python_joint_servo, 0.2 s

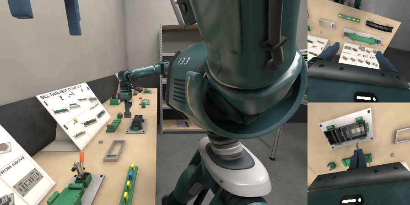R joints 97 76 -103 120 -91 84 -135, 374 -331 111, 1 0 -100, 1 100 0, 2. L joints 141 43 -96 93 131 -115 57, 359 211 456, 0 0 -100, 0 100 0, 110. Torso joints 415. Base. Camera 193 468 386, 3 -96 -27, -100 -2 -2
right.servo_j([1.701, 1.323, -1.789, 2.095, -1.593, 1.470, -2.364])
right.gripper.move(0.002)
left.servo_j([2.457, 0.754, -1.680, 1.625, 2.281, -2.011, 1.002])
left.gripper.move(0.110)
torso.move(0.415)
base.move(0.000, 0.000, 0.000)

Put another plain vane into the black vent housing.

right.servo_j([1.688, 1.409, -1.784, 2.211, -1.614, 1.479, -2.333])
right.gripper.move(0.004)
